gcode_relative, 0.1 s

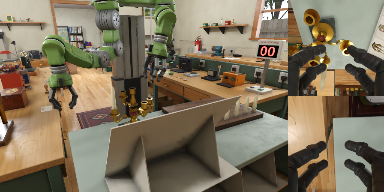R 372 -508 1030, 0 0 -100, 0 100 0, 29, tips 18 -23 147, 18 22 147, -18 22 147, -18 -22 147. L 503 -137 1139, 1 -25 -97, 100 0 1, 34, tips 18 25 147, 18 -25 147, -18 -25 146, -18 25 146. Base. Camera 1176 -513 1321, -85 42 -33, 45 89 -2

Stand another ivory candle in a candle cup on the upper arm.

T1 G91 G1 X-0.1 Y-0.3 Z-0.1 A0.0 B0.0 C0.0 S29.6
T2 G91 G1 X8.1 Y21.5 Z-7.5 A0.1 B0.0 C-0.7 S33.9
